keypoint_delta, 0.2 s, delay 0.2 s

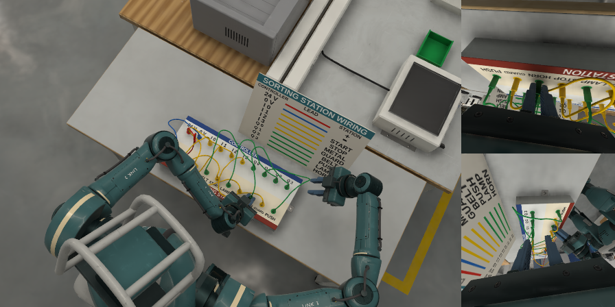R 275 1297 274, -55 82 16, -28 0 -96, 28. L 78 1438 262, 43 76 49, -75 0 67, 11. Base. Camera 1511, 1 96 28, 100 -1 0

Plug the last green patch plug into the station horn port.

R499500500 L499498500488500510512500489
